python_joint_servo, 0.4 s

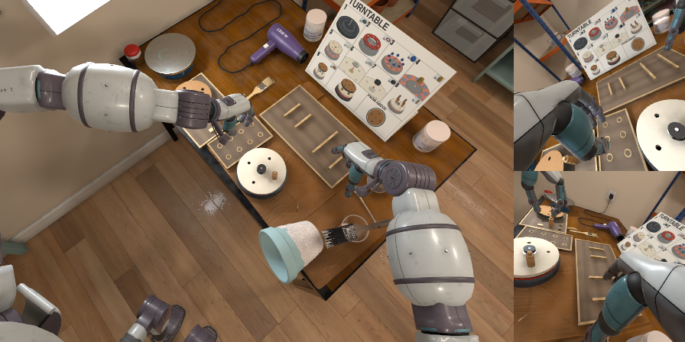R joints 131 52 -99 82 113 -52 -16, 865 -250 868, -12 13 -99, 74 68 0, 85, tips 21 -14 152, 21 130 153, 9 54 93. L joints 150 39 -118 105 70 -53 66, 827 98 897, 1 0 -100, -98 17 -1, 30, tips 21 -33 153, 34 -83 154, 10 -84 154. Torso joints 283. Base. Camera 481 -184 1695, 29 18 -94, 51 -86 -1
right.servo_j([2.289, 0.900, -1.724, 1.440, 1.973, -0.908, -0.279])
right.gripper.move(0.085)
right.move_thumb(0.021, -0.014, 0.152)
right.move_index(0.021, 0.130, 0.153)
right.move_middle(0.009, 0.054, 0.093)
left.servo_j([2.618, 0.676, -2.067, 1.825, 1.218, -0.916, 1.148])
left.gripper.move(0.030)
left.move_thumb(0.021, -0.033, 0.153)
left.move_index(0.034, -0.083, 0.154)
left.move_middle(0.010, -0.084, 0.154)
torso.move(0.283)
base.move(0.000, 0.000, 0.000)

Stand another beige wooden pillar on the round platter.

right.servo_j([2.287, 0.899, -1.725, 1.438, 1.973, -0.907, -0.281])
right.move_thumb(0.022, -0.013, 0.152)
left.servo_j([2.594, 0.785, -2.067, 1.725, 1.358, -0.811, 0.795])
left.gripper.move(0.031)
left.move_thumb(0.022, -0.032, 0.153)
